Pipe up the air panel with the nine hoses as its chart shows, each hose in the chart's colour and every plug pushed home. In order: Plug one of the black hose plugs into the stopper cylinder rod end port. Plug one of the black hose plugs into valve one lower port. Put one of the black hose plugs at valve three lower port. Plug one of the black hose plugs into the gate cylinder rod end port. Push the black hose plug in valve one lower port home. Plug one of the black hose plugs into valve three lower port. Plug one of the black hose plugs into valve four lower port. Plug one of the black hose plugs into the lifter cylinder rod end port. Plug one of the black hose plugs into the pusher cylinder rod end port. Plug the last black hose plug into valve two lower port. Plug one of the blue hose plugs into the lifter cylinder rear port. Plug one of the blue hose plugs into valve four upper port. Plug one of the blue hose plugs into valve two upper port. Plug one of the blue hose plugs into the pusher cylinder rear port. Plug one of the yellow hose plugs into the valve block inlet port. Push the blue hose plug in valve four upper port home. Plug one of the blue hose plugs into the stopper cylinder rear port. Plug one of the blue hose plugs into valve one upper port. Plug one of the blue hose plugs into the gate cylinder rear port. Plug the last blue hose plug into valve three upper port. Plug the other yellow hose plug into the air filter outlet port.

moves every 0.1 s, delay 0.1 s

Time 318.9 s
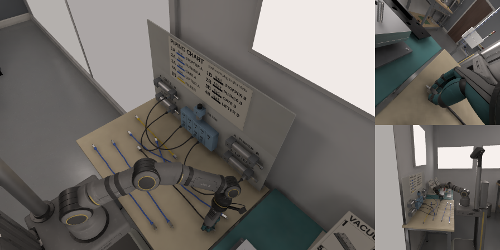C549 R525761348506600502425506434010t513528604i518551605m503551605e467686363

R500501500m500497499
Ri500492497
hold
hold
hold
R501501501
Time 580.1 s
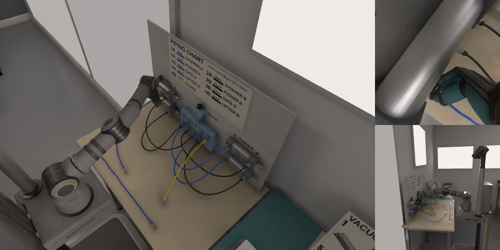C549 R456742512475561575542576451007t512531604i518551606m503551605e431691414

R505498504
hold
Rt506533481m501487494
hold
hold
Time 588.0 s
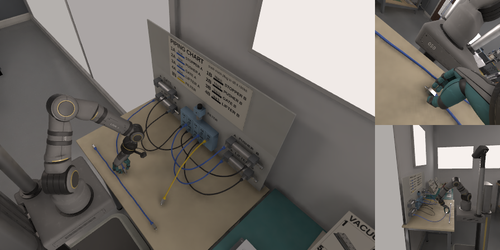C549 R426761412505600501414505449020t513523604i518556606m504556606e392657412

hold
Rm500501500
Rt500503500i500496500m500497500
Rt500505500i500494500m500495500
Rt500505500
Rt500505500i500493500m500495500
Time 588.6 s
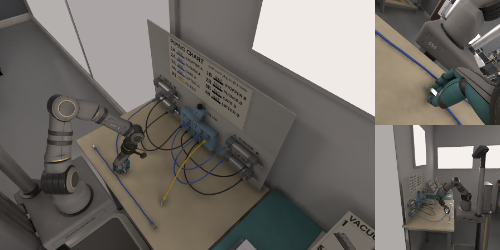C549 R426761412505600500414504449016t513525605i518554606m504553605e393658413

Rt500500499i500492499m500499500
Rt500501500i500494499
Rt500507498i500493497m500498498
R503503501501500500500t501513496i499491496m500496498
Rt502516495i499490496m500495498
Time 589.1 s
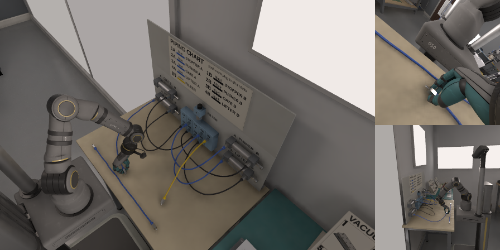C549 R426761412505600500414504449012t513526605i518551606m504550605e393658412

hold
R501502500
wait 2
R501501501
hold
R501499501
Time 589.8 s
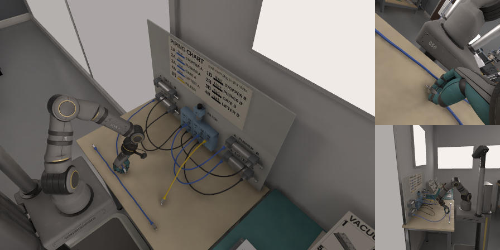C549 R426761412505600501414504449009t513528604i518550605m503550605e393658413

R501497500
R501496500
R501495499
R501494500
R501493500
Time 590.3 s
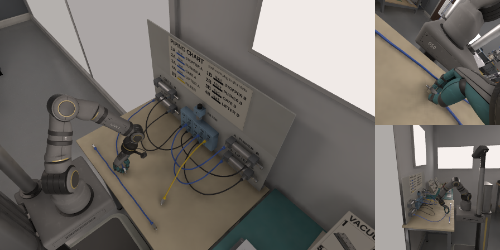C549 R426760412505600501414505449009t513528604i518550605m503550605e393657412

R502491501
R502490501
R503491501e496499499
R502493501
hold
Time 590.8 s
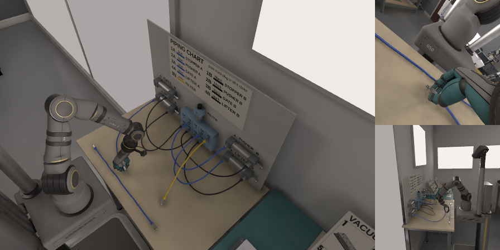C549 R427757413505600501414505449009t513528604i518550605m503550605e391656410

hold
R501499500
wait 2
R502499500t502520492i499487495m500494497
R502497499499498500500t503524490i499485494m500492497
R504494498499496500500i499484494
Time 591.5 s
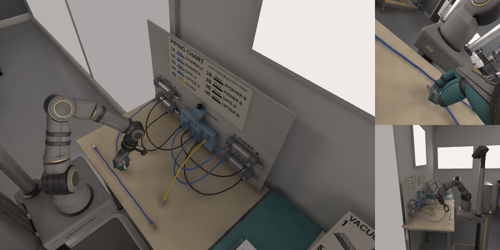C549 R427756413505600501414505449009t513528604i517550605m503550605e391656410

R506492497498493500500
R508489497498491501500
R510488497498489501500
R511487496498488501500
R511487496498488501500
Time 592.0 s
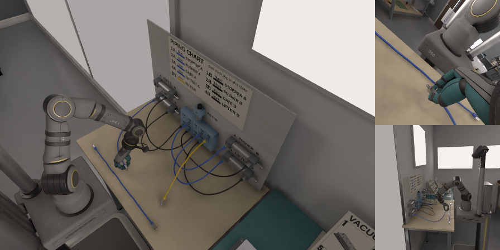C549 R429753412504600499419503441008t513529604i516550606m503549605e391656410

R512487496497488500500
R512487497497487500500
R513487499497487500500
R513488501497486500500t502524490
R514488503497486499500
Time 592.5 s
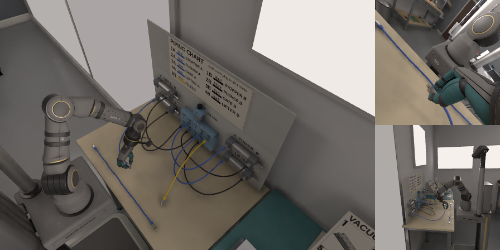C549 R434748411504600497430500428008t513529604i516550606m503549605e390655409

R514488504497485499500
R515487504497485499500
R515487505497484499500
R516487505497484499500
R516487505497484498500t501523489i501484493
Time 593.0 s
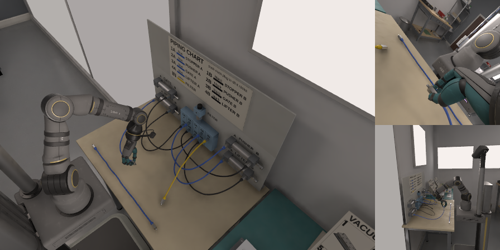C549 R440742412507600493448498414008t513529604i516550606m503549605e389655409

R516487504497484498500
R516487504497485498500
R516487505497485499500
R516488506497484499500t502524490i499486494m501493496
R516489508497484498500
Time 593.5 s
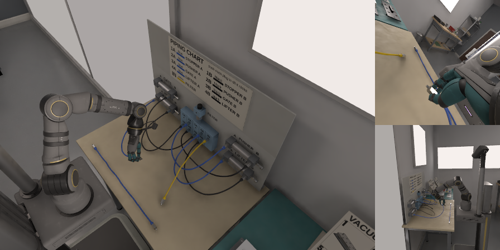C549 R446737414510599491466495406008t512528604i518549605m503549605e389655409

R516490510497484498500
R516491512497484497500
R515492513498484497500
R515493514498484497500
R515493514498484497500
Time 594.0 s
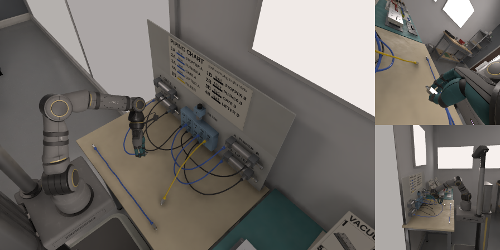C549 R452734418515598490487492401008t511528604i520548605m504550605e388656410

R516493514498484497500
R516493515498484497500
R516493515498485498500t504524490m500491496
R516493515498485498500
R516494515498484497500
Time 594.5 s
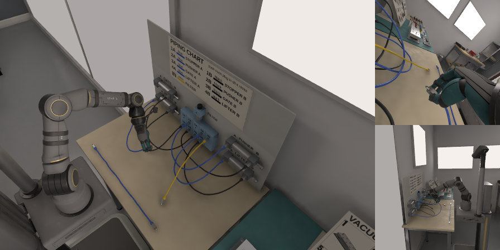C549 R458731424521597491509489401008t511528604i520548605m504550605e387656411

R516494516499484497500
R517495519499484497500
R518496522499484497500
R518498525499484496500
R519498528499484496500
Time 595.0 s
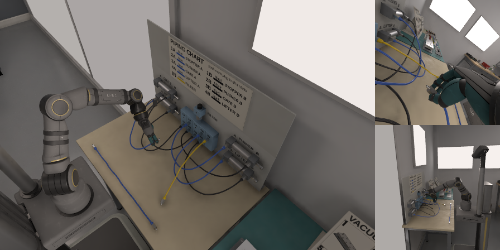C549 R465729432526596494529486405008t512528604i520548605m503550605e387658412

R519499530500485496500
R519500531500485496500t505524489i497486494
R520501532500485496500
R520502532500486496500
R522504531500487497500
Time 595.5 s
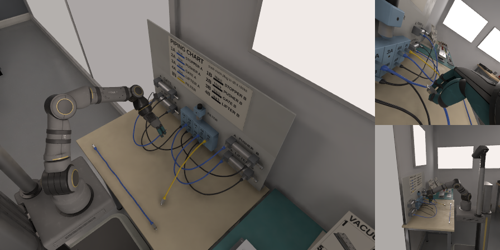C549 R472728444532595499548483414008t512529604i519549605m503549605e388662417

R523505531500487497500
R524507530500488498500
R524507528500490498500
R523507524501492499500
R520507520
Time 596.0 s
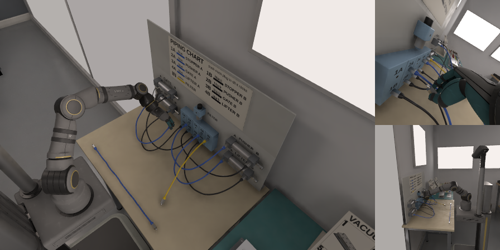C549 R482731458535594505562481424008t513529604i519549605m503549605e394670423

R517507516501497499500
R514507513
R512506510500499500500
R511505508
R508504506
